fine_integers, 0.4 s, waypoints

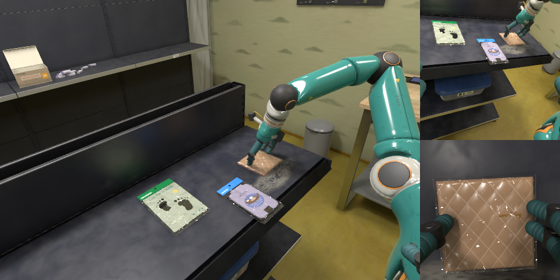R 364 -473 1028, 21 -24 -95, -67 -74 4, 72, tips 0 -46 146, 12 44 147, -12 44 146. L 334 71 1231, 27 -90 -35, -91 -35 20, 126, tips 0 75 145, 12 -74 147, -12 -74 147. Camera 476 230 1517, 6 -85 -52, -100 -3 -5
36440,-47331,102769,27650,-10509,4225,7235,0,-4553,14553,1151,4380,14669,-1152,4404,14647,33416,7069,123108,18038,-10570,10636,12610,0,7515,14544,1151,-7410,14652,-1152,-7410,14652

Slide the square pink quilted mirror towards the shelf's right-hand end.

37302,-51063,102572,27210,-11137,4164,7209,0,-4510,14496,1152,4445,14644,-1151,4445,14644,33414,7040,123124,18041,-10574,10637,12610,0,7515,14544,1152,-7410,14652,-1151,-7410,14652
